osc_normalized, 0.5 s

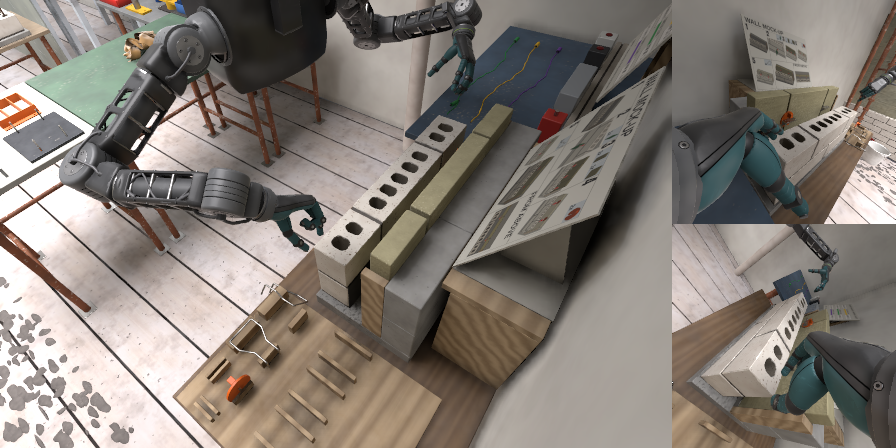R 488 -281 1033, 47 8 -88, -19 98 -1, 20, tips 15 22 124, 15 71 125, 6 43 74, -10 40 66. L 323 370 1040, -13 -70 -70, -96 27 -9, 96, tips 15 12 123, 21 -106 124, 4 -106 125, -13 -107 122. Base. Camera 905 -542 1672, -50 39 -78, 67 74 -6

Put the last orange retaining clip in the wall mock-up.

[-0.043, -0.650, -0.201, 0.012, -0.022, -0.003, 0.59, 0.000, 0.000, 0.000, 0.000, 0.000, 0.000, 0.000, 0.000, 0.000, 0.000, 0.000, 0.000, 0.000, 0.000, 0.000, 0.000, 0.000, 0.000, -1.00, 0.000, 0.000, 0.000, 0.000, 0.000, 0.000, 0.000, 0.000, 0.000, 0.000, 0.000, 0.000, 0.000, 0.000, 0.000]
